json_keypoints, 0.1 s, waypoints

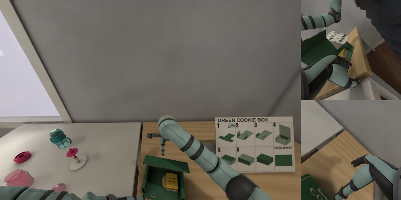R 518 -9 899, -24 1 -97, 97 -3 -24, 81, tips 13 -10 103, 18 89 104, 3 90 105. L 296 105 772, 11 -21 -97, -44 87 -24, 45, tips 16 -23 104, 18 -81 106, 4 -81 105. Base. Camera 160 9 1383, 87 11 -48, 12 -99 -2
{"right": {"points": [546.4, -10.6, 1015.6, 469.1, -7.9, 910.9, 566.8, -10.8, 887.1], "thumb": [12.8, -10.4, 103.3], "index": [17.7, 89.4, 104.1], "middle": [3.3, 89.9, 105.3]}, "left": {"points": [282.1, 130.1, 888.8, 281.5, 133.0, 764.5, 310.1, 76.8, 780.1], "thumb": [16.5, -23.0, 103.9], "index": [18.1, -80.5, 105.6], "middle": [3.6, -80.6, 105.5]}, "base": [0.0, 0.0, 0.000]}

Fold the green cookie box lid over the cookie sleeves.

{"right": {"points": [545.2, -9.6, 1014.1, 467.3, -7.1, 909.9, 564.8, -10.1, 885.5], "thumb": [12.7, -10.6, 102.9], "index": [17.6, 89.5, 104.5], "middle": [3.5, 90.1, 105.2]}, "left": {"points": [282.7, 139.8, 875.0, 274.3, 157.1, 747.3, 315.2, 73.4, 769.1], "thumb": [11.5, 9.0, 102.9], "index": [17.6, -81.3, 105.5], "middle": [3.9, -80.9, 105.5]}, "base": [0.6, 0.9, 0.001]}
